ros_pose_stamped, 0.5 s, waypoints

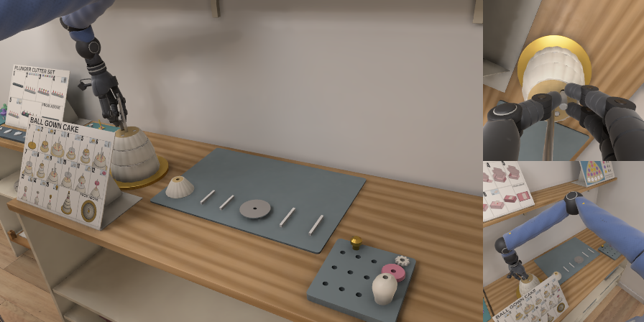R 798 45 212, 9 -8 -99, 90 44 5, 4, tips 0 -14 177, 15 11 178, -15 14 179. Base. Camera -150 -1113 788, 72 49 -49, 52 -85 -10
pose: {position: {x: 0.7979, y: 0.0453, z: 0.2120}, orientation: {x: 0.529, y: 0.846, z: -0.007, w: 0.061}}
gripper: {position: 0.0039}
thumb: {thumb_x: 0.0000, thumb_y: -0.0142, thumb_z: 0.1767}
index: {index_x: 0.0152, index_y: 0.0106, index_z: 0.1776}
middle: {middle_x: -0.0152, middle_y: 0.0139, middle_z: 0.1785}
base: {forward: 0.0000, left: 0.0000, turn_left: 0.000}

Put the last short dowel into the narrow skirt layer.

pose: {position: {x: 0.7979, y: 0.0453, z: 0.2040}, orientation: {x: 0.529, y: 0.846, z: -0.007, w: 0.062}}
gripper: {position: 0.0012}
thumb: {thumb_x: 0.0000, thumb_y: -0.0121, thumb_z: 0.1754}
index: {index_x: 0.0152, index_y: 0.0107, index_z: 0.1776}
middle: {middle_x: -0.0152, middle_y: 0.0115, middle_z: 0.1774}
